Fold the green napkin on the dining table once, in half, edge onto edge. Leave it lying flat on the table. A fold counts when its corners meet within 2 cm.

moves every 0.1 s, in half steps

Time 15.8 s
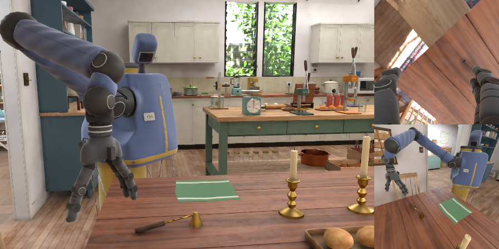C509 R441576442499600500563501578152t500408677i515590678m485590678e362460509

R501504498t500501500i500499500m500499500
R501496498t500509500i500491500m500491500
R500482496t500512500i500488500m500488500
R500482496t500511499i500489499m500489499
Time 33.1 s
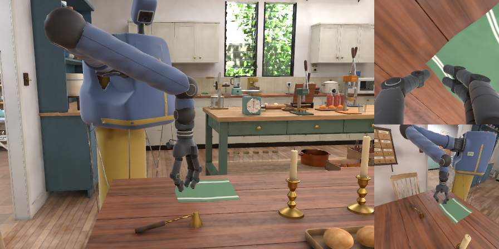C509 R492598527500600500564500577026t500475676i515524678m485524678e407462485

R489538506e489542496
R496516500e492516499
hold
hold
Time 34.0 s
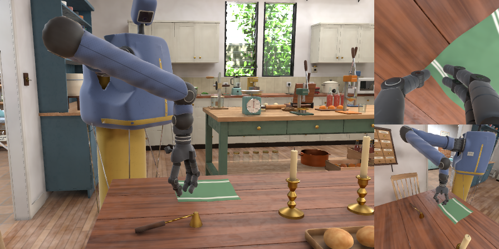C509 R491602528500600501564499577026t500475676i515524678m485524678e406469485

R501514496
R501516498
R499516497
R499516497
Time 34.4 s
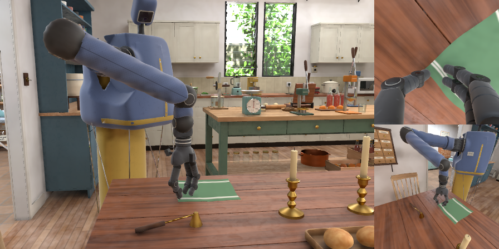C509 R491604528500600501564500577026t500475676i515524678m485524678e406470485

R501514498
R501514498
R501514498
R501516498
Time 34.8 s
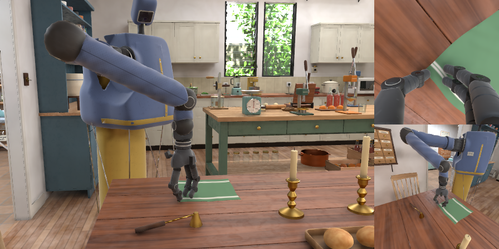C509 R491606528500600500564500577026t500475676i515524678m485524678e407472484

R501504498
hold
hold
hold
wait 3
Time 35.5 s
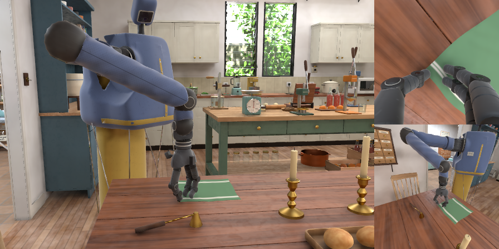C509 R491606528500600500564500577026t500475676i515524678m485524678e407472484

R499506497
R499508497
hold
Rt500499501
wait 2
R501510498
hold
R501508498499500502500
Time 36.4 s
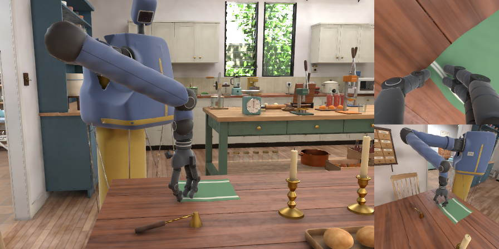C509 R491606528500600500564500577026t500475677i515524678m485524678e407472484

hold
R499510497
R499510497
Rt500498500i500501500
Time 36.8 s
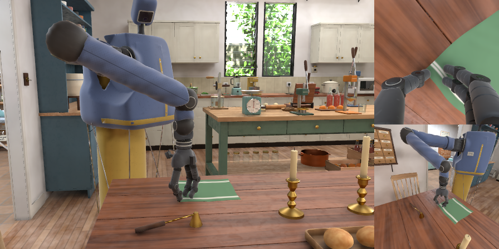C509 R491606528499600500564501577026t500475677i515524678m485524678e408472484

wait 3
Rt500504500i500496500m500496500
R502508501
R503510503t500505500m500496500
R505510504t500505500i500496500m500496500
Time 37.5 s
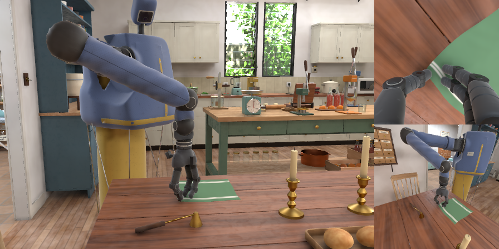C509 R492607529499600500564501577019t500478676i515520677m485520678e409472484

R505510504t500504500m500496500
R505510504t500504501i500497501m500496501
R505508504t500504501i500497501m500496501
R505510504t500504500i500497500m500496500
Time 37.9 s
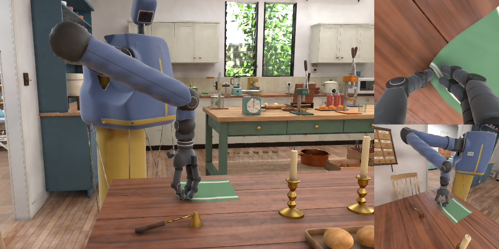C509 R493606530499600499564501577010t500483677i515516678m485515678e410472485

R505510504t500506500i500496500m500495500
R506510507t500506500i500496500m500495500
Rt500505500i500496500m500496500
R504510501t500505500i500496500m500495500
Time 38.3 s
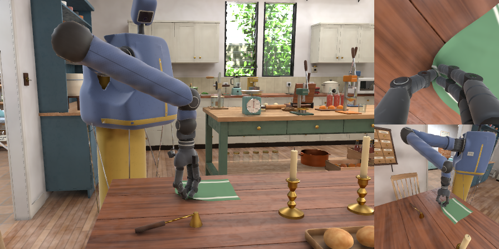C509 R494606531499600499564501577000t500489677i515511678m485509678e412472485

Rt500505500i500496500m500495500
Rt500504500i500496500
R500508500t500504500i500496500m500496500
Rt500500499i500495500
Ri500495500
Rt500510496i500493497m500492497
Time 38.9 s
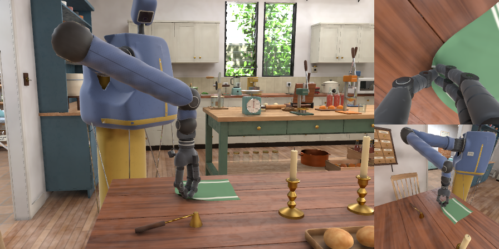C509 R494606531499600500564501577000t500491677i515506679m485505679e412472485

Rt500519492i500489494m500487494
Rt500525488i500484492m500483491
hold
Ri500483492
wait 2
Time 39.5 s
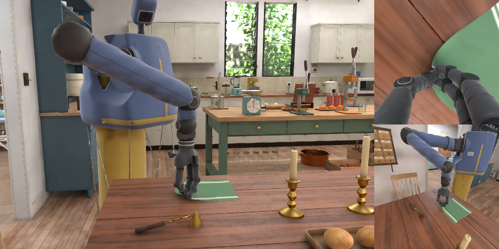C509 R494606531499600500564501577000t500495676i515506678m485501677e412472485

R501496498
R503488499
R509480499
R513476499
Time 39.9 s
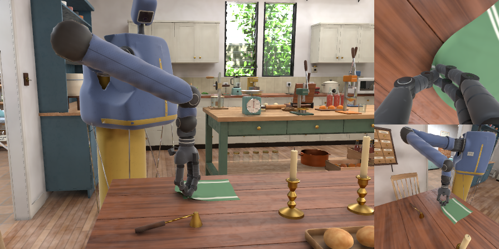C509 R494603532499600500564500577000t500495676i515507678m485501677e412471485

R514480497
R512488498
R507496498
hold
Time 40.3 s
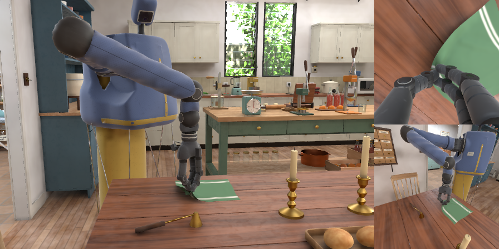C509 R497600532499600500564501577000t500495676i515507678m485501677e413469485

hold
hold
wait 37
R506498496500506500500
R514492497500516500500
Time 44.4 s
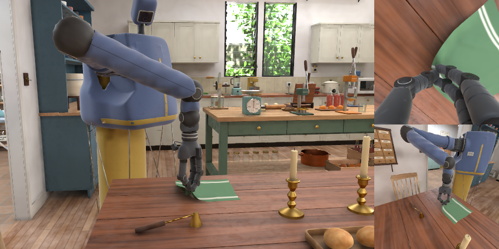C509 R497599532499600500565501576000t500495676i515507678m485501677e413468485

R522488498500524500500
R531486497500530500500e528482505
R536488497500534500500
R538490498501534503500
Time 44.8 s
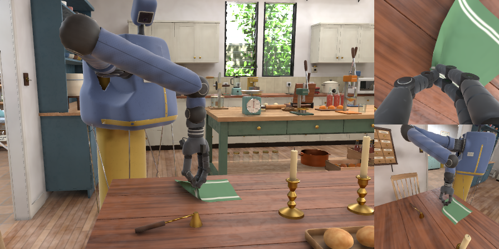C509 R503596532499600500578501562000t500495676i515507678m485501677e418467486

R540492497502534501500
R542496497500536500500
R540498497500534500500
R540500497500534500500e540492507
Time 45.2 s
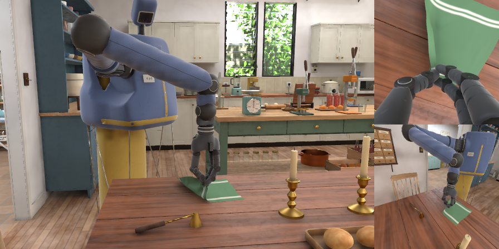C509 R512594531498600500593502536000t500495676i515507678m485501677e426467487

R542504497500534500500
R542506497500534500500
R540510497500534500500
R540508497500534500500
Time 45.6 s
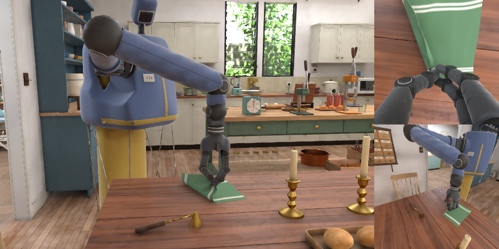C509 R520594531498600501599502514000t500495676i515507678m485502677e434468488

R539512498500534500500
R539516498500534500500e536506508
R538518498500534500500e539506511
R538520496500534500500e537510510
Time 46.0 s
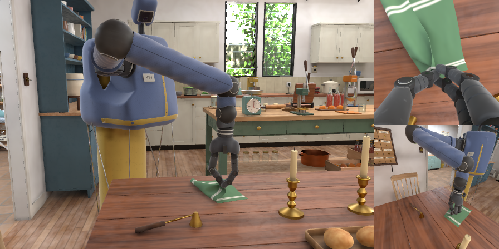C509 R530596531497600501599503484000t500495676i515506678m485502677e442470490

R536524497500534500500e533514509
R533524498499534497500
R527528498499530497500
R523524496500526500500
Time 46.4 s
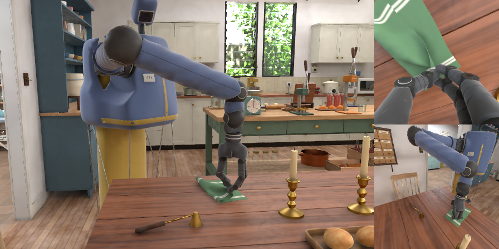C509 R536600531497600501593503462000t500495676i515506678m485502677e448475492

R516522498500520500500
R510516497500514500500
R503510497
R501506498
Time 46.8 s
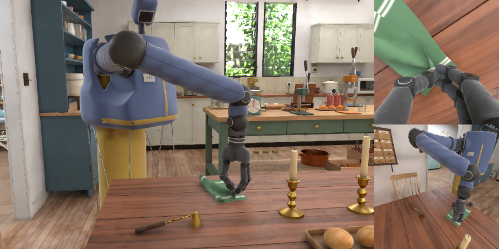C509 R539604531497600502587504450000t500495676i515506678m485502677e451478493

hold
hold
hold
hold
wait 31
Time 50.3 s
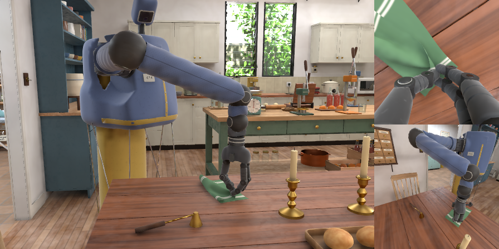C509 R539604531497600502587503450000t500495676i515506678m485502677e451478493

hold
hold
hold
hold
hold
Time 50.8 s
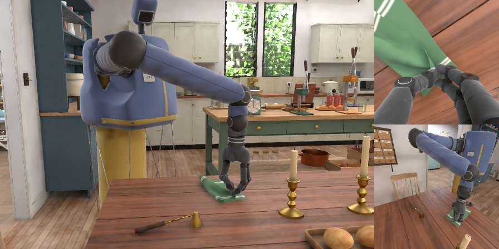C509 R539604531497600502587503450000t500495676i515506678m485502677e451478493

hold
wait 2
Rt500517490i500486492m500488493
Rt500501496i500500497m500503498
Rt500487499i500517499m500516500
